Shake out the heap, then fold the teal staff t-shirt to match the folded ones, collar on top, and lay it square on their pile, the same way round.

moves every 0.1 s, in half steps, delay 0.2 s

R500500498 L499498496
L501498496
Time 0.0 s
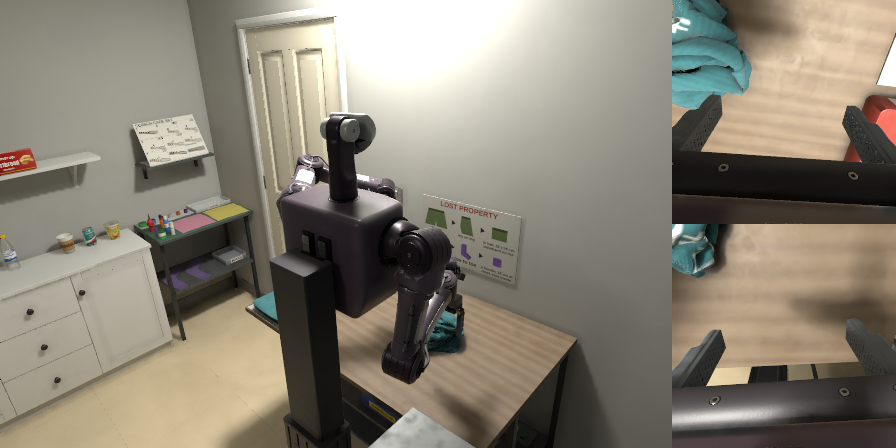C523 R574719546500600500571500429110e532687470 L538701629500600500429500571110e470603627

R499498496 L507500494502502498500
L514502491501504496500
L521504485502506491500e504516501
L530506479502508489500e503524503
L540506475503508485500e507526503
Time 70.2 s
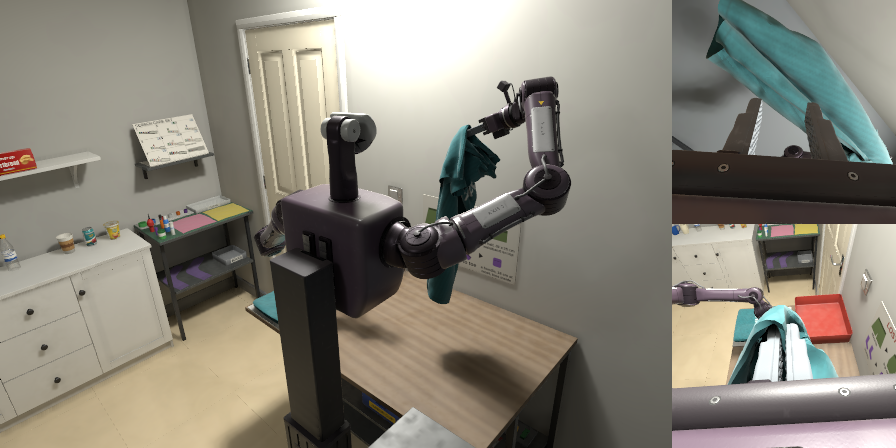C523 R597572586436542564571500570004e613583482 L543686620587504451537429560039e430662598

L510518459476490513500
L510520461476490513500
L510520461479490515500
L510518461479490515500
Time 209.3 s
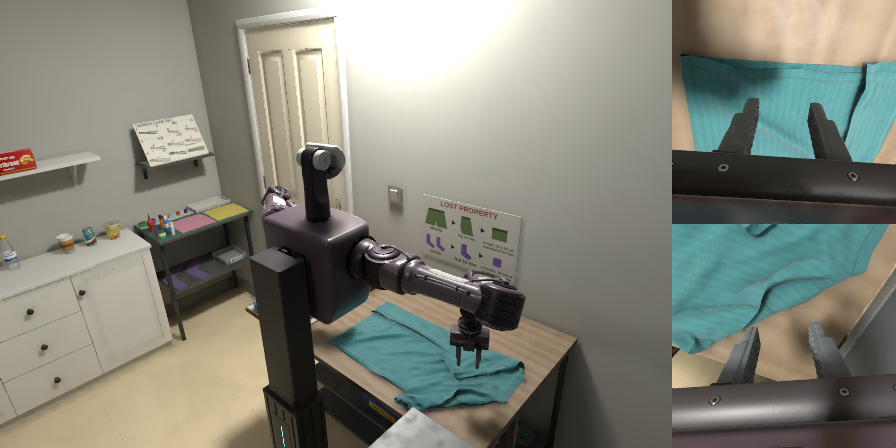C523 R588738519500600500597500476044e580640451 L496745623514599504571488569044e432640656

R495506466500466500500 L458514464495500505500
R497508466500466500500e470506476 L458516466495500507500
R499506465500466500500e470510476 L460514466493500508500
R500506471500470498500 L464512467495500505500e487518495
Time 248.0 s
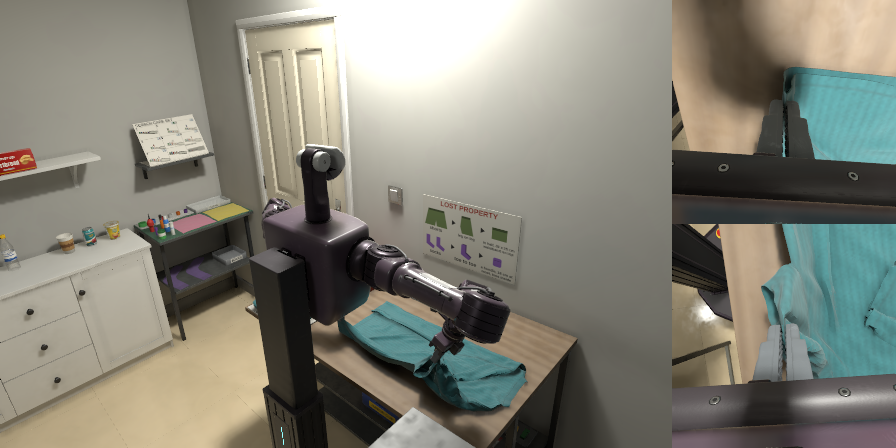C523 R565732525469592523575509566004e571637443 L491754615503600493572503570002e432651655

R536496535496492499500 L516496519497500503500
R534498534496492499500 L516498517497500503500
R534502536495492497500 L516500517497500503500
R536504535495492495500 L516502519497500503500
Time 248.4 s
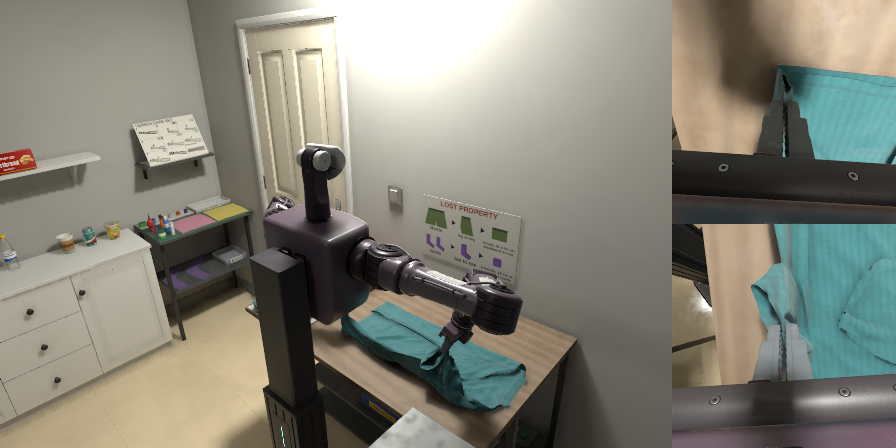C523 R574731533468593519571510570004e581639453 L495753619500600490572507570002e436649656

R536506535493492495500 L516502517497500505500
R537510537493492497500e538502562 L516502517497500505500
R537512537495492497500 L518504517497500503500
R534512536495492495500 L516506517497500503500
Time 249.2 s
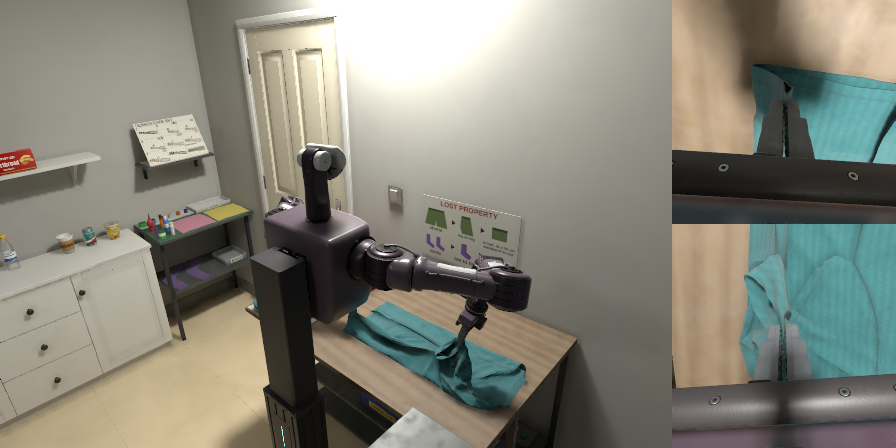C523 R590736549471595506562514577004e595642478 L503755627495599485571515569002e445650656

R529530531495490495500 L513514514497500505500
R529532529495492497500 L513516514497500505500
R526536527495492497500 L513518514497500503500
R523538524495492495500e503508563 L511518512497500503500
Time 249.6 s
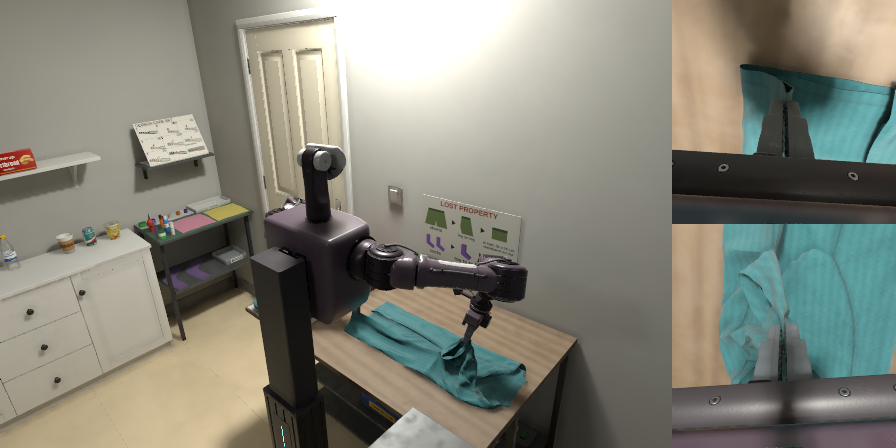C523 R598743556473596500557516581004e598645491 L507759630491598482570519568002e451652655

R521540520495490495500 L508518510497500503500
R518540519497490495500 L508520509498500502500
R514544516494492493500 L508520509497500503500
R511546514494492493500 L508520507497500505500
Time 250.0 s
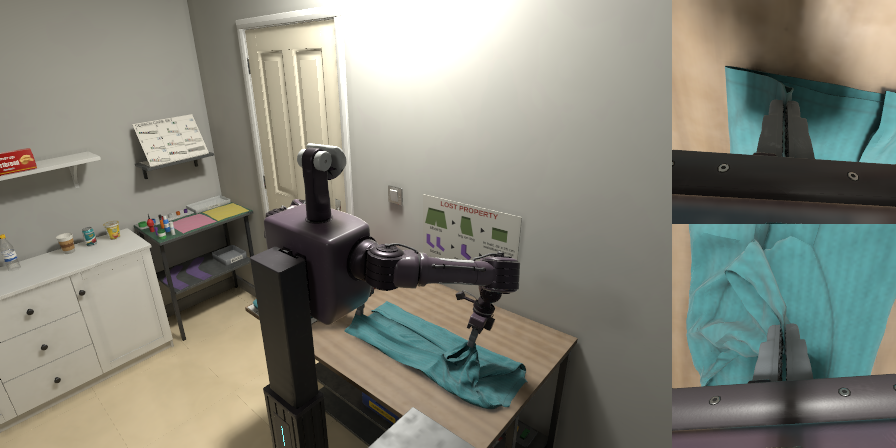C523 R603753561475597495551518584004e599648504 L509763633489597479570522568002e455655654

R509546512494492493500 L507520505
R508542509497492495500 L505520503498500502500
R503530505497494497500 L503514503
R500518502497496497500 L500508500498500500500
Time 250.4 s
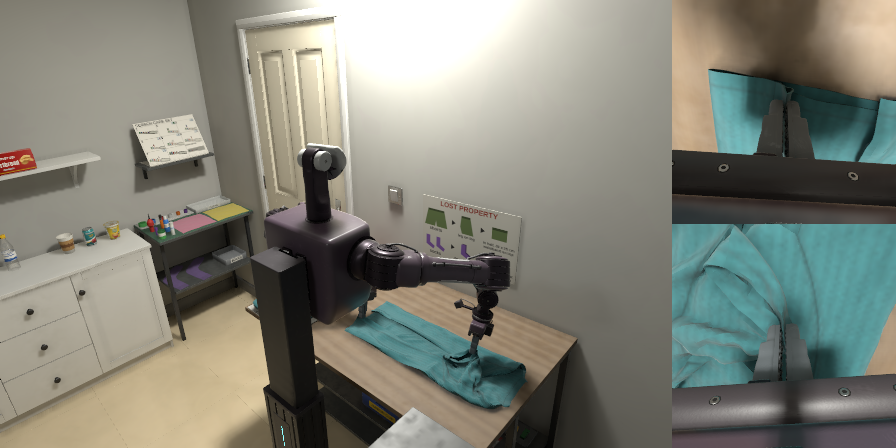C523 R606763564480597489547519586004e597653514 L511768634486596477569526567002e460657653

R498508500 L498504500
hold
hold
hold
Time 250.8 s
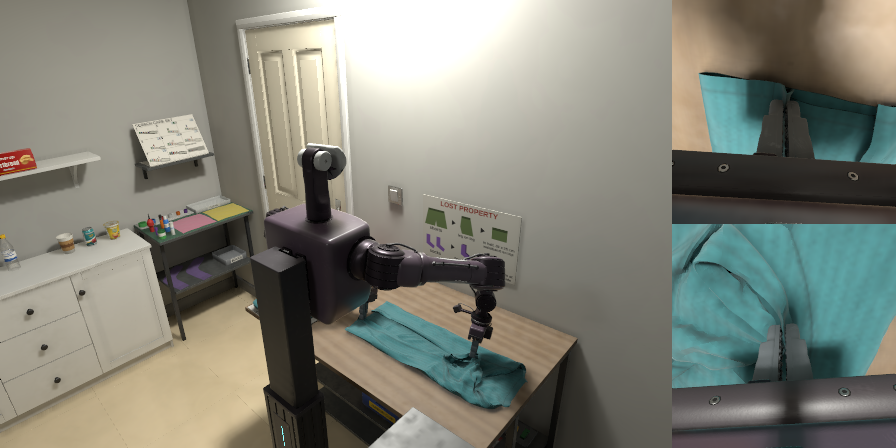C523 R606766565482598488546519587004e596655517 L512769635486596476569526567002e461658652

R500500500
R503500503
R504502509
R507502513498500502500
R510504516497498503500
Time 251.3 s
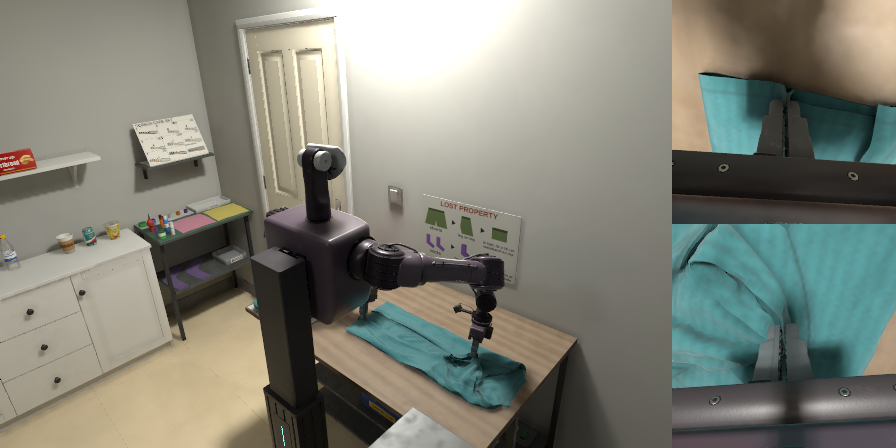C523 R607767566482598488546520587004e595655519 L512769635486596477569526567002e461658652

R512504518
R510502516498500500500
R509502512
R506502509
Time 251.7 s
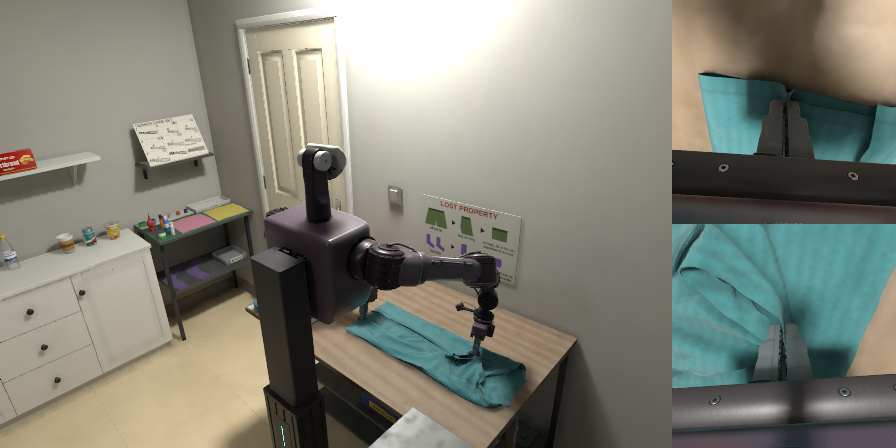C523 R610768570480597486545522587004e592657527 L512769635486596477569526567002e461658652

R503500505500498500500
hold
hold
hold
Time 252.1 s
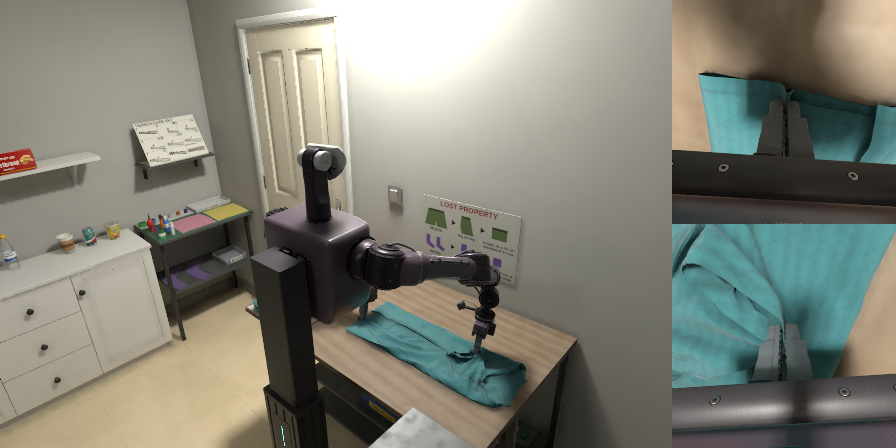C523 R611768572480597485544523587004e590659530 L512769635486596477569526567002e461658652

hold
hold
R497498495
hold
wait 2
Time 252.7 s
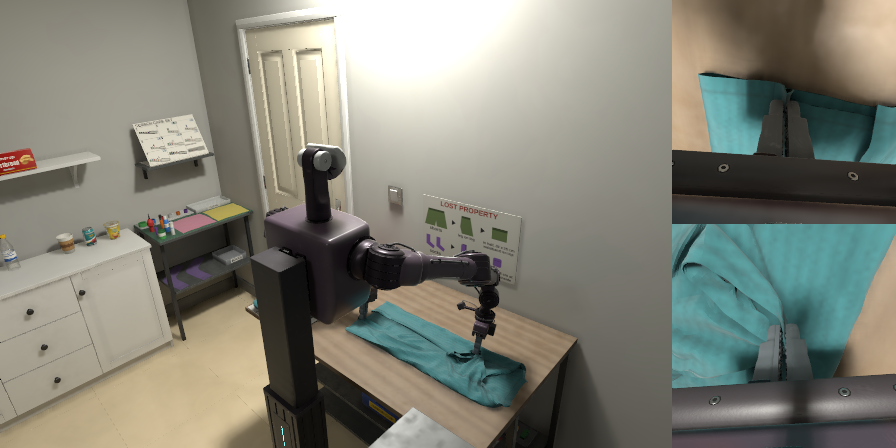C523 R611768572480597485544522587004e591658530 L512769635486596476569526567002e461658652

R495498495
R492496491 L498500498
R489496486 L498502498
R486496483 L500504498
R488496484
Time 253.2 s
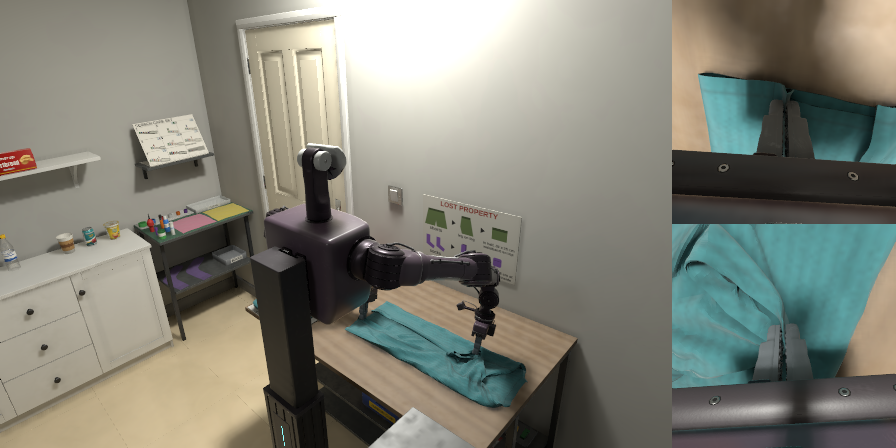C523 R610768571480597485544522587004e592658527 L511770635486596476569526567002e461658652

R492496490500500500524 L497500497500500500525
hold
hold
hold
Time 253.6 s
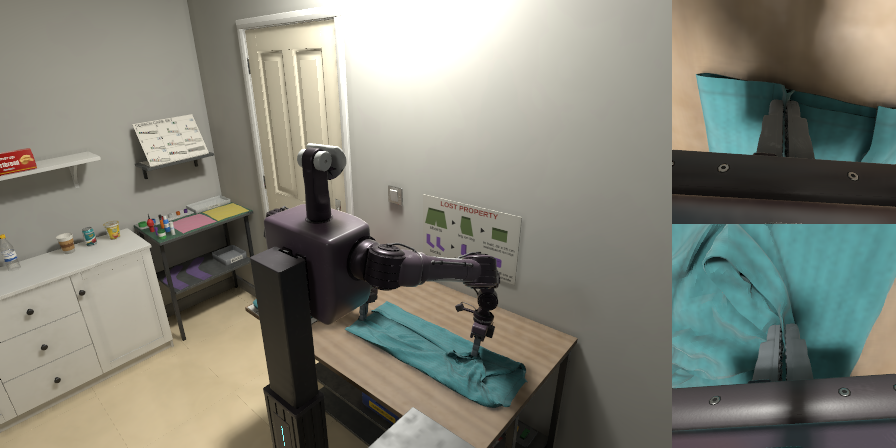C523 R608768568480597485545522587004e593657524 L512770634486596476569526567002e461659652

hold
hold
hold
hold
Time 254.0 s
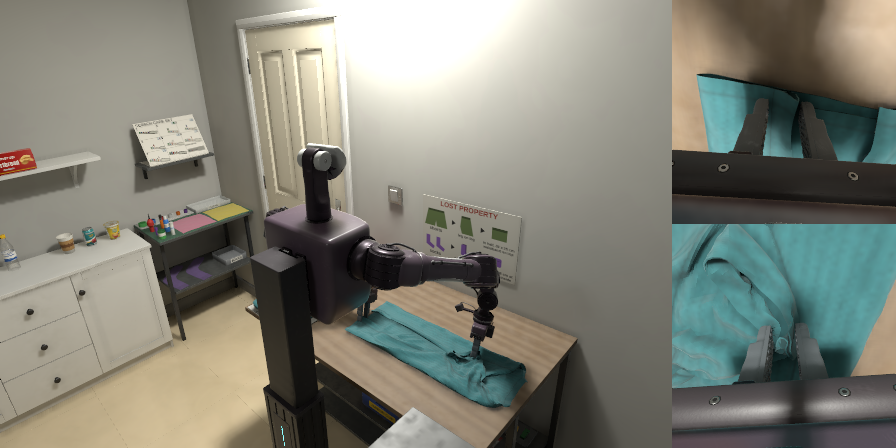C523 R608768568480597485544522587028e593657524 L511770634486596476569527567027e461659652

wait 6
R500488500 L500494500
R502476502 L502486502
R505458505 L503474505e511482504
R508442507 L504466507e507480505
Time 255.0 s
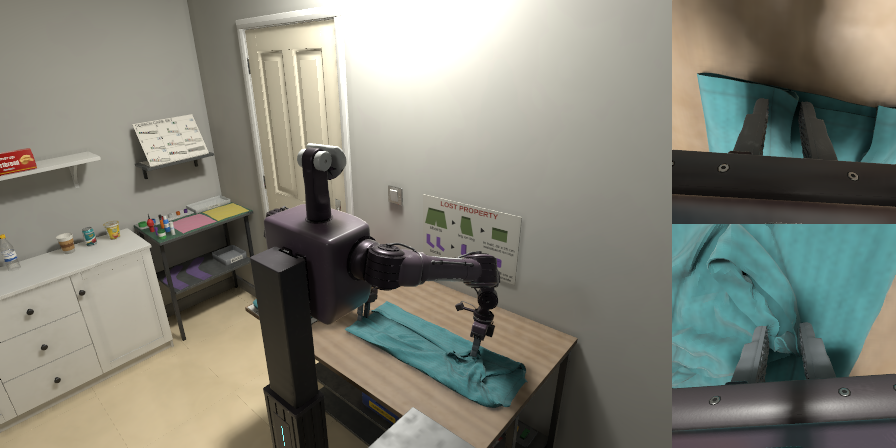C523 R609765569480597485544522587028e594656524 L512769635486596476569527567027e461658652

R507436505500504500500 L504458509e503478505
R504438499502506498500 L502454508e501480506
R508442490505508495500 L499454506503500497500
R514444481507512492500e516462458 L495456505505500495500
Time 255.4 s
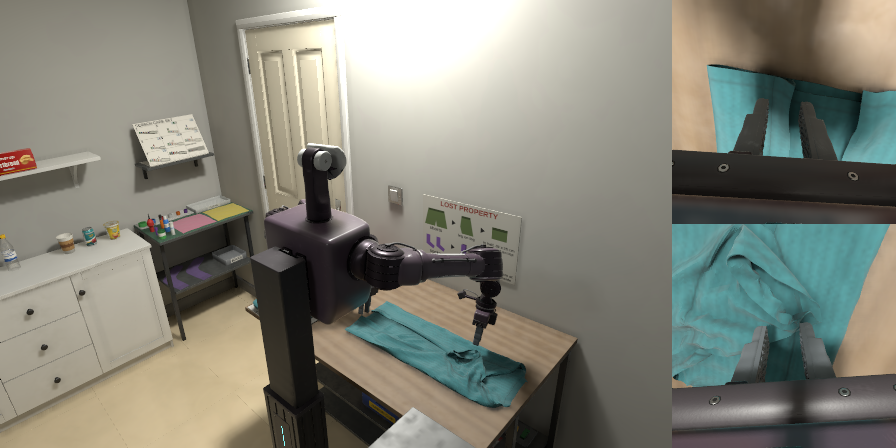C523 R611752570481597486547521586028e596649520 L513760637486596477569526567027e460653654

R519448465507514492500e514454450 L491458508509500494500
R523452456507514492500 L486460511510500492500
R531456444507514492500 L480462512510500490500
R537460433509514492500 L477462517510500490500
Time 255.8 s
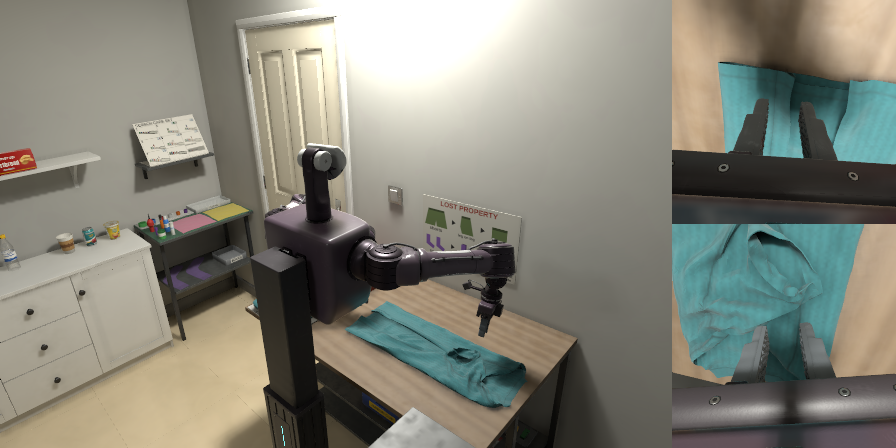C523 R615741563486599493556514582028e599640506 L512751639491598483570519569027e453648656

R539466422508512490500 L471462518512500491500
R541470414506512491500 L467464517512500491500
R539478414505512493500 L464468516510500492500
R534484421505510495500 L468474513507500492500
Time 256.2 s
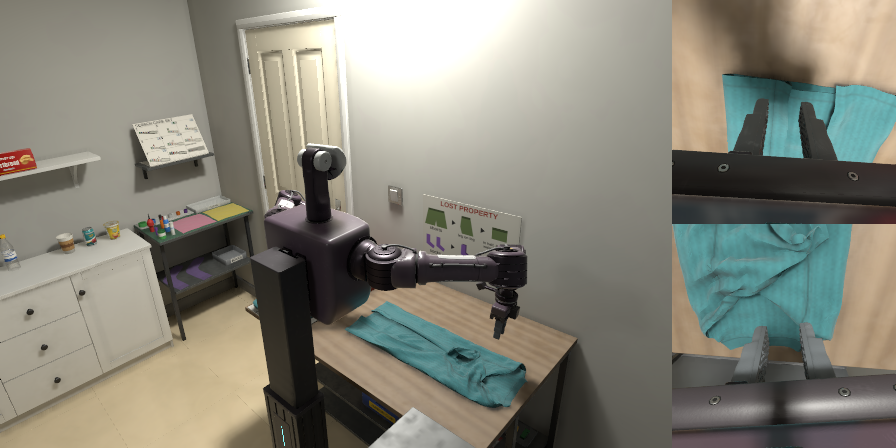C523 R624733547492600500565505576028e598637485 L506743643499600492571507570027e440643657

R522492440503508495500 L476484511505500495500
R513496465 L483490508503500497500
R507498484
R501498496
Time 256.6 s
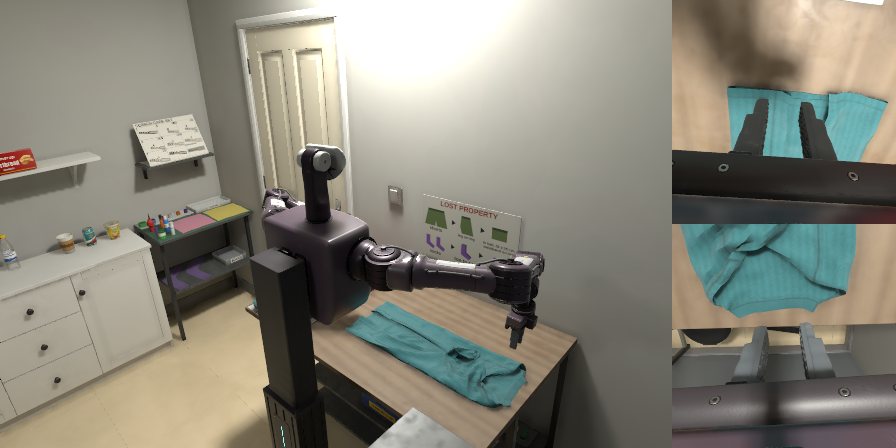C523 R630731533496600503569501572028e594637474 L501739645503600496572501570027e431641656

L498500500
hold
R496498499502502500500
hold
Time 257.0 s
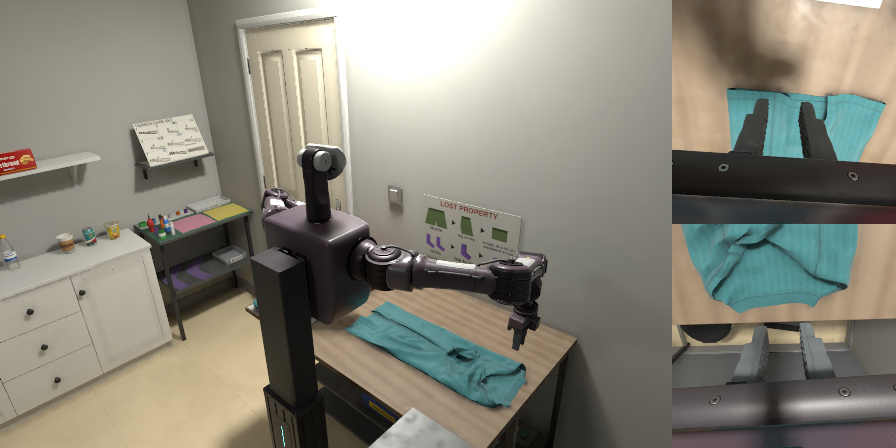C523 R631731533496600503569501572028e594637474 L501739646503600496572501570027e431641656

R498498498500500500500
L496500499
hold
hold
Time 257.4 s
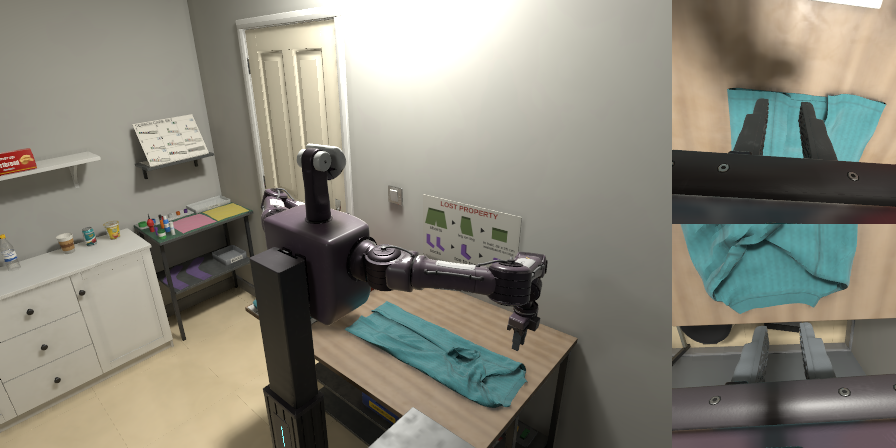C523 R631731533496600503570501572028e594637473 L500739646503600496572501570027e430641655

hold
R490498502500498500472
R481500506500496498500
R468506513500494498500e501494506
R457510519500490498500
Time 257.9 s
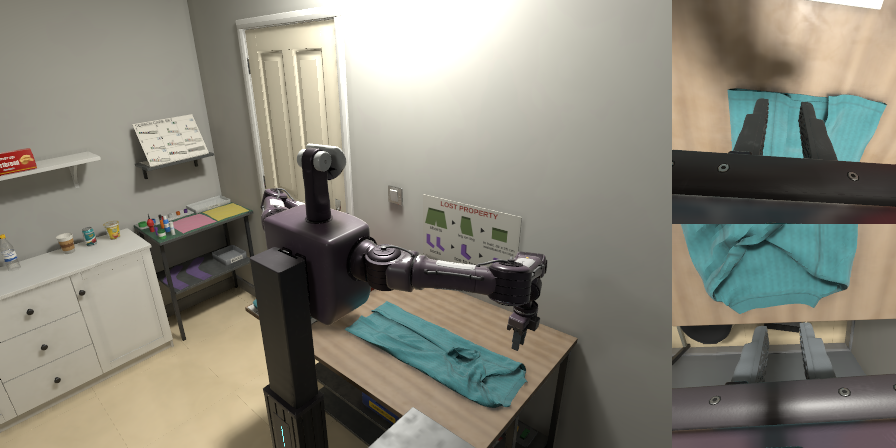C523 R630731533496600503569501573028e594637473 L500739646503600496572501570027e430641655

R450514523500488498500
R444518526500488498500
R444522526500486498500
R448524525500486500500
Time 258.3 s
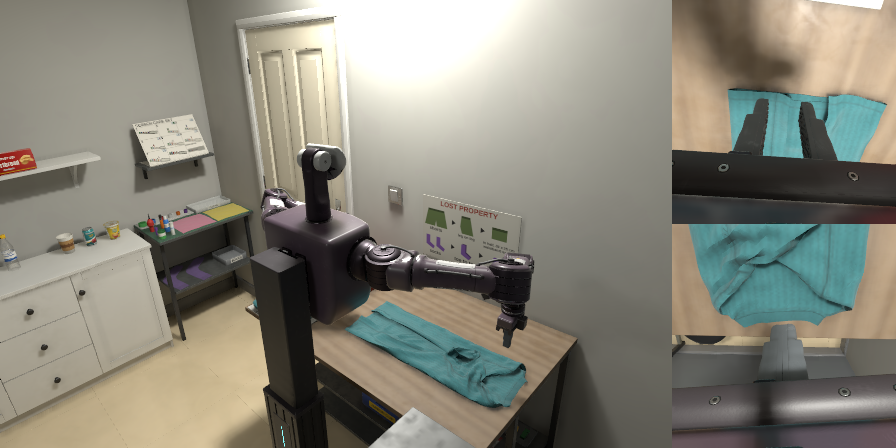C523 R620734538497600502563500578000e594637474 L500739646503600496572501570027e430641655

R452526524500486500500
R456528524500486498500
R456530524500486498500
R460532525500486498500
